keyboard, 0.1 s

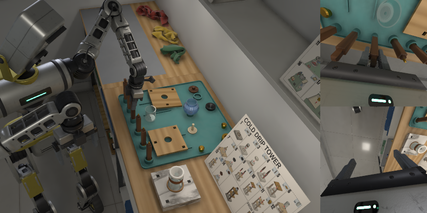R -230 844 658, 0 100 0, 77 0 63, 110. L -91 1088 1134, -13 99 -4, 31 0 -95, 25. Base. Camera 1205, 3 69 72, 100 -4 0

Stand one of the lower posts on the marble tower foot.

L> x24
